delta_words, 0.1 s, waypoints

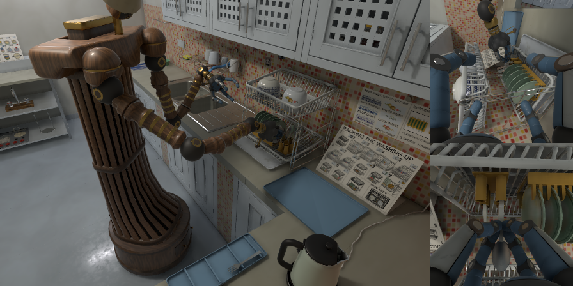R 392 826 1373, 71 51 48, -10 -60 79, 4, tips 0 -9 178, 10 2 179, 1 15 179, -14 -2 178. L 90 658 1616, 62 32 -72, -72 59 -36, 130, tips 0 75 179, 74 0 179, 0 -75 179, -74 0 179. Base. Camera 980, 0 54 84, 100 0 0

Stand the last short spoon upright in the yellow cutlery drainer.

R left 5 up 17 near 4 tipaway 2 cw 2 tipright 3 close 4t500506497i488498493m499488493r511502494 L right 0 tipaway 0 open 1t500500500i501500500m500500500r499500500 B500500500
